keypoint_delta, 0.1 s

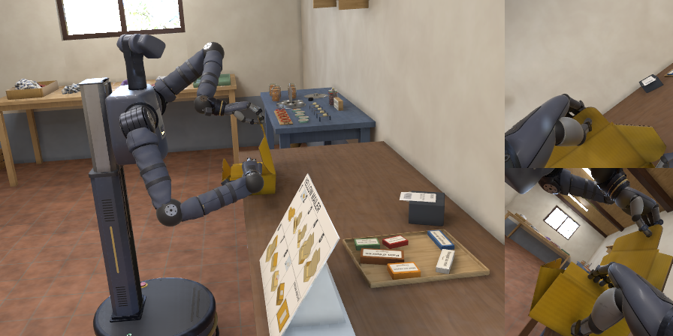R -59 669 1944, -4 67 74, -4 -74 67, 84, tips 15 -2 125, 21 97 125, 4 98 125, -13 96 122, -28 96 107. L -14 462 1978, 62 79 -2, -79 62 3, 0, tips 18 -60 115, 21 -70 125, 4 -69 124, -12 -70 121, -27 -82 110. Base. Camera 1517, -2 31 95, 100 6 0

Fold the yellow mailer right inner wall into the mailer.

R497505502500498498502507495t500500500i500498500m500495500r500500500l500501500 L502502499498502501498502501t501485489i499518495m500513495r500504499 B500500500
